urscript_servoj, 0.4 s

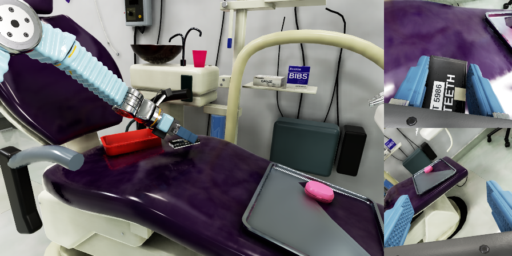R joints 12 -34 -29 129 52 58 100, 336 -358 780, 84 48 -24, 37 -84 -39, 94. L joints 19 22 -23 97 87 25 74, 610 533 581, 83 5 -55, 14 -98 12, 48. Torso joints 180. Camera 390 -187 856, 29 91 -31, 95 -30 2
servoj([0.2176, -0.6017, -0.5129, 2.2546, 0.9014, 1.0144, 1.7379]) # right
rq_move(0) # right
servoj([0.3324, 0.3875, -0.3947, 1.6982, 1.5149, 0.4388, 1.2843]) # left
rq_move(125) # left
set_torso([0.180])

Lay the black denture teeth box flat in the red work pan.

servoj([0.2980, 0.3429, -0.4382, 1.6642, 1.3453, 0.4613, 1.4637]) # left
rq_move(158) # left
